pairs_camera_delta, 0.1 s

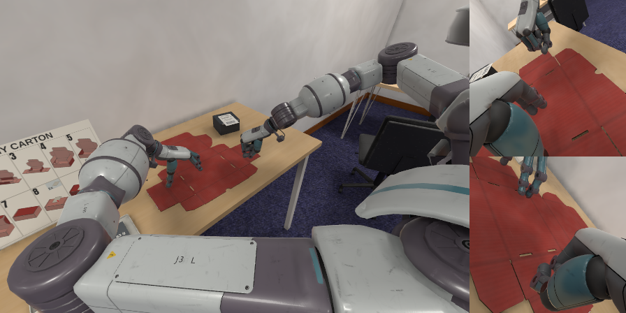R 70 -7 1015, -4 71 70, -98 -17 12, 0, tips 47 78 128, 30 53 79, 7 50 80. L -206 75 888, 5 75 65, -76 45 -46, 119, tips 22 14 152, 30 -130 154, 6 -130 155. Base. Camera 1480, -1 -78 -62

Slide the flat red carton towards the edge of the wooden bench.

R: position x=-20 y=-29 z=+39 rotation rx=-0.7 ry=-2.5 rz=-4.7 thumb thumb_x=-1 thumb_y=+3 thumb_z=-2 index index_x=+0 index_y=-1 index_z=+0 middle middle_x=+0 middle_y=+0 middle_z=+0 | L: position x=-35 y=-10 z=+10 rotation rx=+0.9 ry=-0.1 rz=-0.6 grip=-1 thumb thumb_x=+0 thumb_y=-1 thumb_z=+0 middle middle_x=+0 middle_y=+0 middle_z=+0 | base forward=+0 left=+0 turn_left=+0.0
